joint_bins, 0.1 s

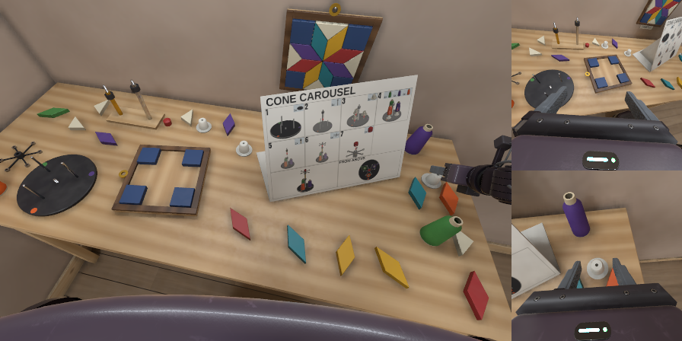R joints 36 85 -61 94 -22 -13 -83, 551 -507 72, 67 -8 -73, -13 -99 0, 58. L joints 85 142 -80 116 -54 43 -114, 283 517 285, 69 -35 -64, -35 -93 13, 110. Torso joints 730. Base. Camera 123 6 630, 57 5 -82, 8 -100 0

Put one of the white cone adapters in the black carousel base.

126 122 127 121 132 128 124 135 128 128 128 128 128 128 128 255 128 128 128 128
